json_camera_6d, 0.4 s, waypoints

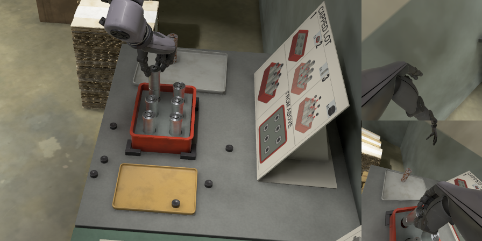R -69 -133 1282, -3 73 69, 69 -48 54, 25, tips 15 27 124, 22 66 125, 5 67 125, -12 42 56, -28 39 51. L 349 -673 1772, -4 73 69, -97 -19 15, 96, tips 15 12 123, 26 -105 124, 5 -106 125, -16 -106 122, -40 -102 103. Base. Camera 1751, 4 -73 -69
{"right": {"position": [-0.069, -0.133, 1.282], "rotation": [-0.723, -0.493, 0.484, 0.690, -0.480, 0.541], "gripper": 0.025, "thumb": [0.015, 0.027, 0.124], "index": [0.022, 0.066, 0.125], "middle": [0.005, 0.067, 0.125], "ring": [-0.012, 0.042, 0.056], "little": [-0.028, 0.039, 0.051]}, "left": {"position": [0.349, -0.673, 1.772], "rotation": [-0.239, 0.661, -0.711, -0.970, -0.189, 0.149], "gripper": 0.096, "thumb": [0.015, 0.012, 0.123], "index": [0.026, -0.105, 0.124], "middle": [0.005, -0.106, 0.125], "ring": [-0.016, -0.106, 0.122], "little": [-0.040, -0.102, 0.103]}, "base": [0.000, 0.000, 0.000]}

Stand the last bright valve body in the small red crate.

{"right": {"position": [-0.069, -0.131, 1.283], "rotation": [-0.723, -0.492, 0.485, 0.690, -0.479, 0.543], "gripper": 0.010, "thumb": [0.018, 0.054, 0.114], "index": [0.021, 0.052, 0.120], "middle": [0.005, 0.053, 0.120], "ring": [-0.012, 0.042, 0.057], "little": [-0.027, 0.039, 0.052]}, "left": {"position": [0.349, -0.673, 1.772], "rotation": [-0.239, 0.661, -0.711, -0.970, -0.189, 0.150], "gripper": 0.096, "thumb": [0.015, 0.012, 0.123], "index": [0.026, -0.105, 0.124], "middle": [0.005, -0.106, 0.125], "ring": [-0.016, -0.106, 0.122], "little": [-0.040, -0.102, 0.103]}, "base": [0.000, 0.000, 0.000]}
